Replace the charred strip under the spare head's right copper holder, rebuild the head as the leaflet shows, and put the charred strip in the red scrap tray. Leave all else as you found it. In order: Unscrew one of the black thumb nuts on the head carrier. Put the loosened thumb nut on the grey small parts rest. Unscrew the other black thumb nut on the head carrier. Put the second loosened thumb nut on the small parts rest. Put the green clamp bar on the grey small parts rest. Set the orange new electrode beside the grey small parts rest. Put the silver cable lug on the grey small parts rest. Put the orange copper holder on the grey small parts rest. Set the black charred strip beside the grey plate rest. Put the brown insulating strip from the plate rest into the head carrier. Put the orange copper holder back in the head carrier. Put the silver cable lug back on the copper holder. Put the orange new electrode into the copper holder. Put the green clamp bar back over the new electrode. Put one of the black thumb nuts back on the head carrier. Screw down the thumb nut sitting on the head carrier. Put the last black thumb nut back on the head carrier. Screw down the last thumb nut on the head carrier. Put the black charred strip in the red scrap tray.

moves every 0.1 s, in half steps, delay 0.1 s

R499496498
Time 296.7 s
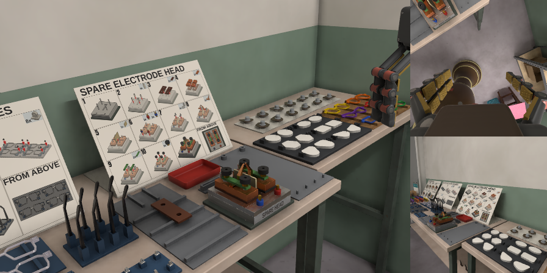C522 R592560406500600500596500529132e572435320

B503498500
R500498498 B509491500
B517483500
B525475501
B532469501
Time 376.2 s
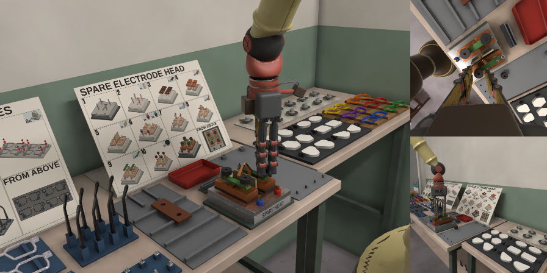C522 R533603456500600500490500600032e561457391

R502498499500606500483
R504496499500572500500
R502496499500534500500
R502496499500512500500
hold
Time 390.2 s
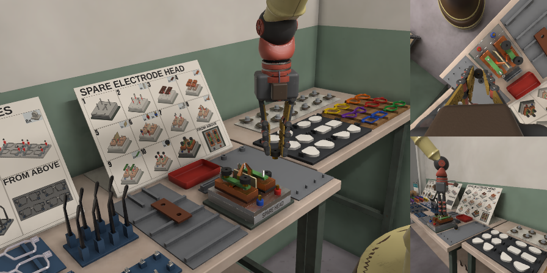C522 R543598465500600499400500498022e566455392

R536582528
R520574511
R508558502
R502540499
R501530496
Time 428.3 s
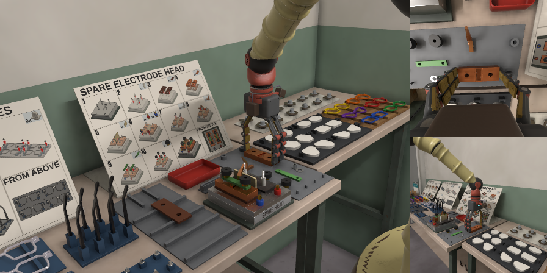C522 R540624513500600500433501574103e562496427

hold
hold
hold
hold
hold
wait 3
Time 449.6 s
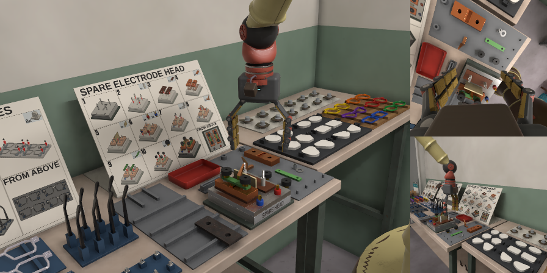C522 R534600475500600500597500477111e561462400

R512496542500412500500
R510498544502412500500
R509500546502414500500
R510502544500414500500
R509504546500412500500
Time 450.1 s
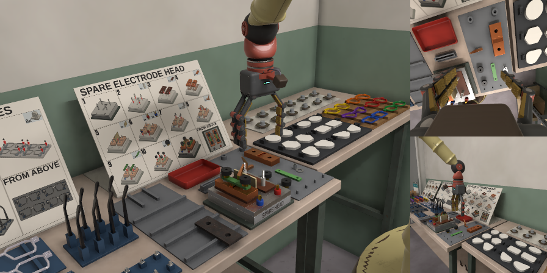C522 R536600487500600500582500557111e562467407

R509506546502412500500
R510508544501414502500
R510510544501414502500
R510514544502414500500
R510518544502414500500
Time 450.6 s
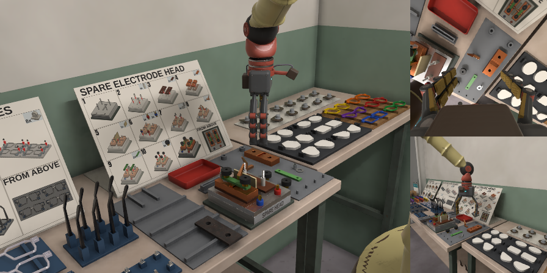C522 R538603499500600499514501599111e562476415

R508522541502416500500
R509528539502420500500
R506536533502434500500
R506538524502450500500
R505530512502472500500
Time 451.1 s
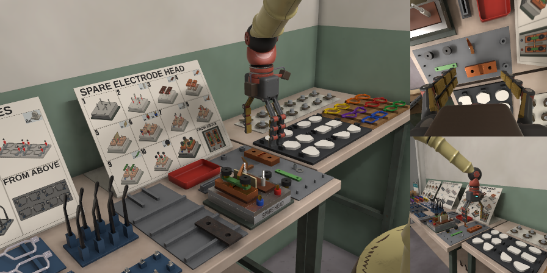C522 R539610511500600499443501582111e562487423

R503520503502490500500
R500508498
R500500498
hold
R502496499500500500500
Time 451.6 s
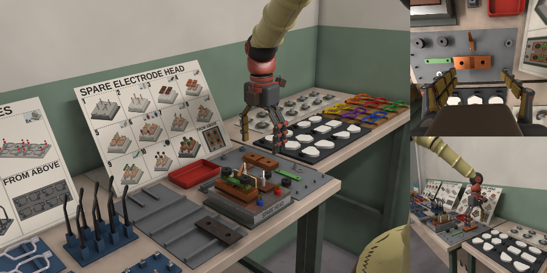C522 R540616513500600500432500574111e562491425

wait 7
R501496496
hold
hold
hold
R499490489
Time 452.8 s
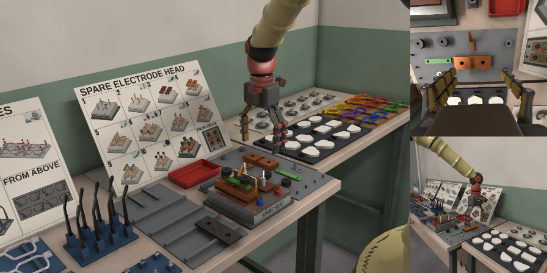C522 R540616513500600500432500574112e562491425

R497486479
R494488467
R493496461500502500500
R495504472
R498506485
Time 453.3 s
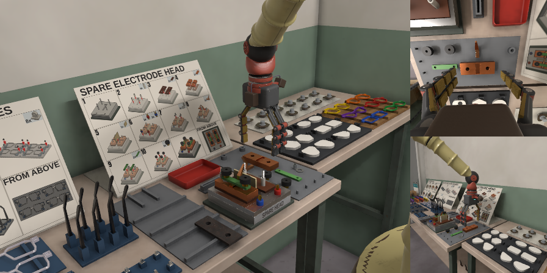C522 R538615506500600500433500574112e561486422

hold
hold
hold
R503496497
hold
hold
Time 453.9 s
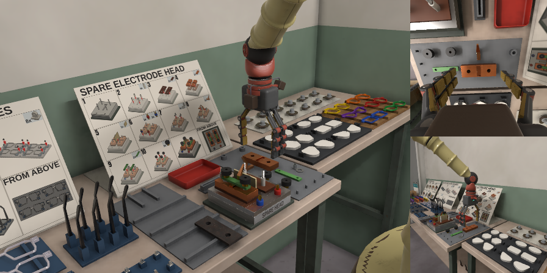C522 R538616505500600500433500574111e561486422

hold
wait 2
R502504499
R502510500
R502516500
R502514500
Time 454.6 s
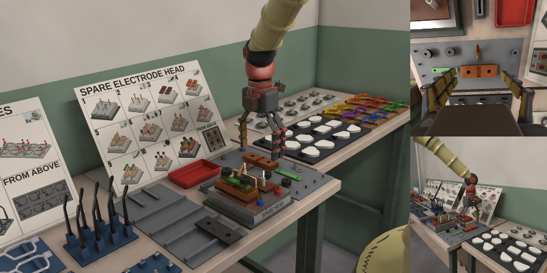C522 R538618505500600500433500574111e561487422

R502516499
R503516497
R503516497
R502510499
R502504499
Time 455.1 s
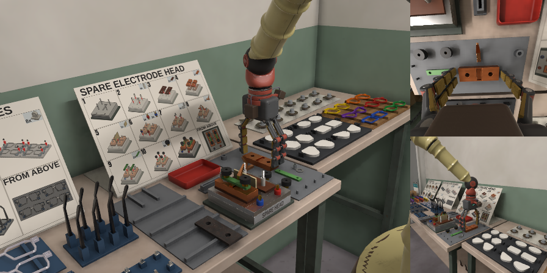C522 R538623505500600500433501574111e561490424

hold
R500496498
R500496498500500500480
hold
hold
hold
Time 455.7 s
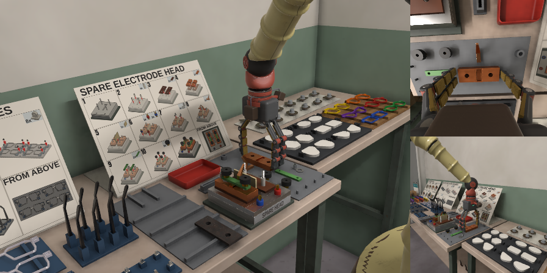C522 R538624505500600499433501574111e560491424

hold
hold
hold
hold
hold
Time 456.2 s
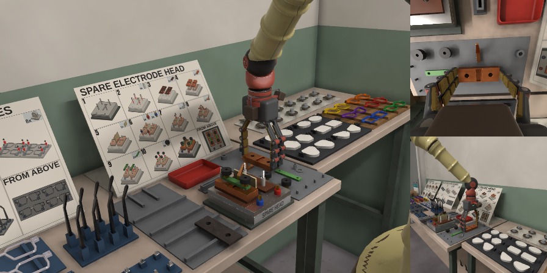C522 R538624505500600500433501574103e560491424

hold
hold
hold
R502486499
R502476499
R502462500
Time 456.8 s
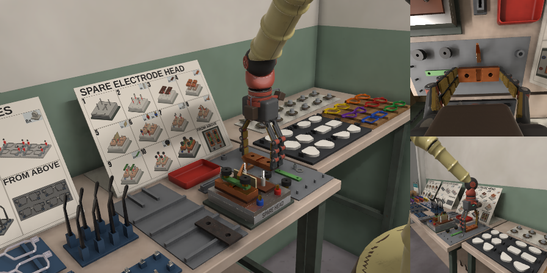C522 R538624505500600499433501574103e560491424

R502454499
R502440499
R501428496
R498418485
R494414467
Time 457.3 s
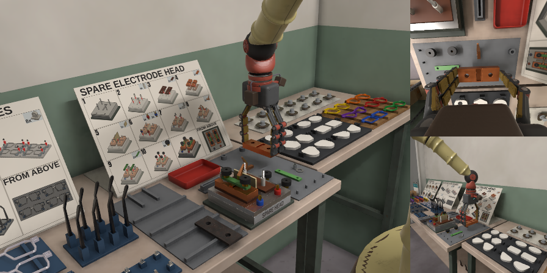C522 R538611505500600500433500574103e561483420

R487428437
R482452409
R478474391
R478482391
R480492392
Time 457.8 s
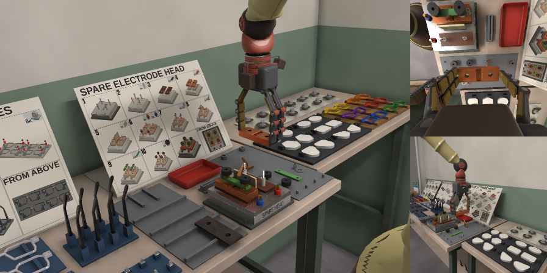C522 R534597487500600501433500574103e561466405

R481500398
R484510417
R490518442
R496520468
R501514490
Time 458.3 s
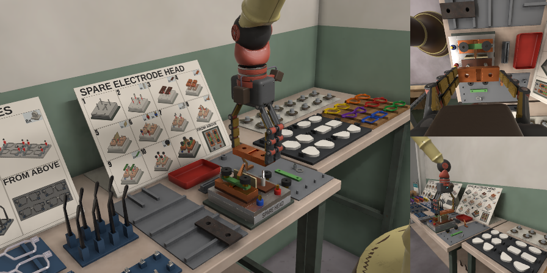C522 R528599463500600500433500574103e559458393

R502504499
hold
hold
hold
R502494499
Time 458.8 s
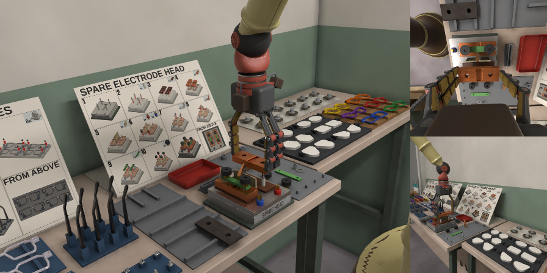C522 R528602462500600499433501574103e558459393

hold
hold
hold
R502496499
R502500499500498500500
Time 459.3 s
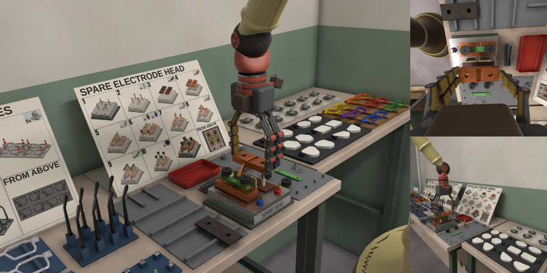C522 R528602462500600499433501574103e558459393

R504508499
R502514499
R502518499
R502516499
R502510499
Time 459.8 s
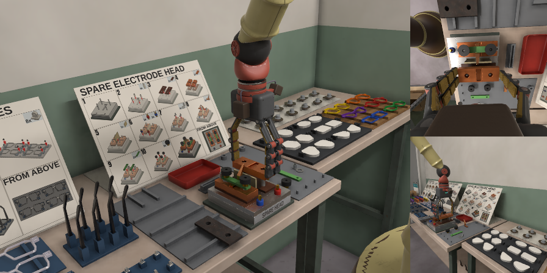C522 R528607462501600499432501574103e557461396

R502504499
R502500499
R502496499
hold
hold
hold
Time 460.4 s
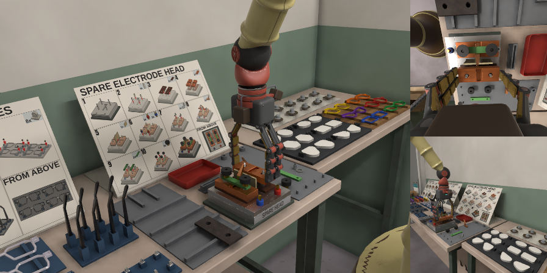C522 R528609462501600499432501574103e557463397

R502504499
R502514499
R502516499
R502508500
R502502499
hold
